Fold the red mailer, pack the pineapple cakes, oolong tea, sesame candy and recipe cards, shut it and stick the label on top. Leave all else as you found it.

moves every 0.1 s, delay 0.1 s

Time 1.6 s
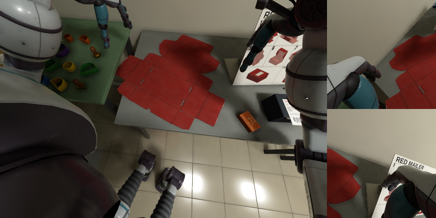C567 R582577340500600500549500587119t521487652i530630654m506630655e625595247 L453576367500600500451500413119t521514652i530370654m506370654e362595307 E530568

hold
E491495
E467484
E433467
E399450
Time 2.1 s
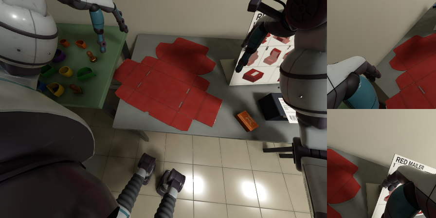C565 R571578347500600500540500592119t521487652i530630654m506630655e623596259 L440576360500600500460500408119t521514652i530370654m506370654e356596291 E524565

E374437
E363431
E368434
E389445
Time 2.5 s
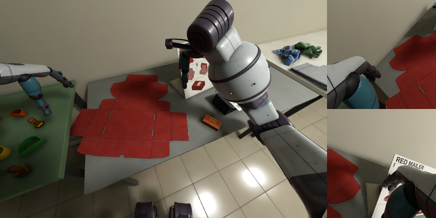C551 R515581363500600500495500600119t521487652i530630654m506630655e601599308 L391580317500600500505500400119t521514652i530370654m506370654e347599218 E497551

E424462
hold
hold
hold
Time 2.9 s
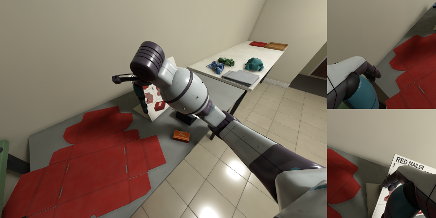C542 R472584359500600500463500593119t521487652i530630654m506630655e571602335 L370582275500600500537500407119t521514652i530370654m506370654e360602167 E478542

hold
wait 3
B497501500
B490505500
B480510500
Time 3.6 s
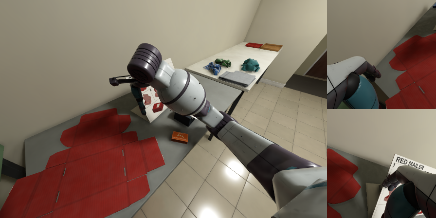C542 R471585359500600500463500593119t521487652i530630654m506630655e570602334 L370583274500600500537500407119t521514652i530370654m506370654e360602165 E478542

B469516501
B459521501
B452525501
B446528501
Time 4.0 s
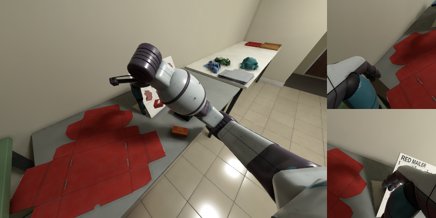C542 R471585359500600500463500593119t521487652i530630654m506630655e570602332 L370583274500600500537500407119t521514652i530370654m506370654e360602163 E478542

B441530501
B438531501
B438531501
B439531501
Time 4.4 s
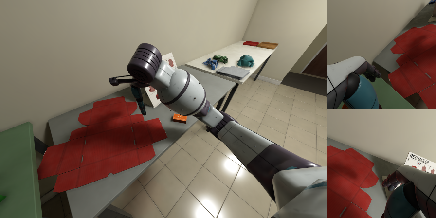C542 R471584359500600500463500593119t521487652i530630654m506630655e571602335 L370583274500600500537500407119t521514652i530370654m506370654e360602166 E478542

B441530501
B446528501
B452524501
B460520500
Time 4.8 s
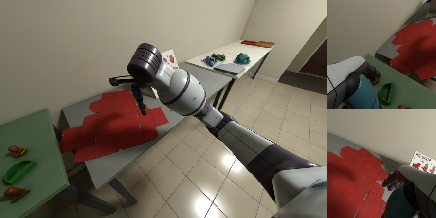C542 R471584359500600500463500593119t521487652i530630654m506630655e571602336 L370583275500600500537500407119t521514652i530370654m506370654e361602167 E478542

B469516500
B479511500
B490505501
hold
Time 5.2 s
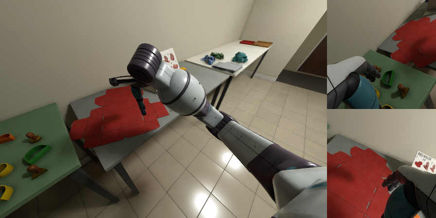C542 R471584359500600500463500593119t521487652i530630654m506630655e571602336 L370582275500600501537501407119t521514652i530370654m506370654e361603167 E478542

hold
hold
hold
hold
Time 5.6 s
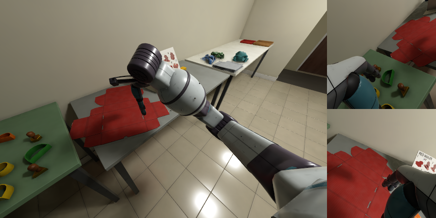C542 R471585359500600500463500593119t521487652i530630654m506630655e570602335 L370583274500600500537500407119t521514652i530370654m506370654e360602166 E478542

hold
hold
hold
hold
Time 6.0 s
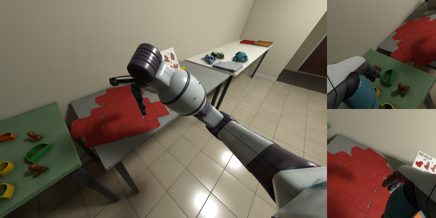C542 R471584359500600500463500593119t521487652i530630654m506630655e571602335 L370583275500600500537500407119t521514652i530370654m506370654e360602166 E478542

hold
R500501500e503498497 L500501500e503499498
Re505496495 Le506498496
Re506494494 Le507497496
Re506493494 Le508497495
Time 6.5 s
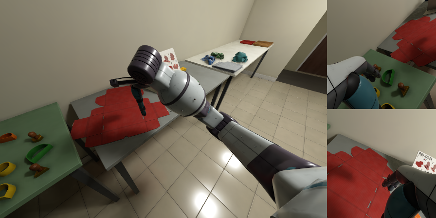C542 R471586359500600500463500593119t521487652i530630654m506630655e571603335 L370584275500600500537500407119t521514652i530370654m506370654e361604166 E478542

Re507492493 Le509496495
Re508491492 L500501500e510496494
R500501500e509490491 Le512495493
Re510489490 Le513493492
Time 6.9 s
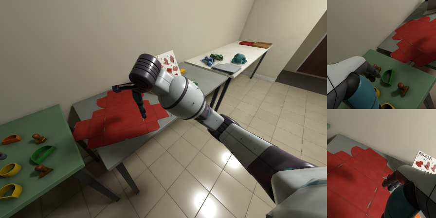C542 R471592361500600500463500593119t521487652i530630654m506630655e573606333 L370591276500600500537500407119t521514652i530370654m506370654e364608165 E478542

R500501500e510487489 Le514492492
R500502499e511486489 Le514491491
Re511485489 Le514491491
Re510485489 Le515491491
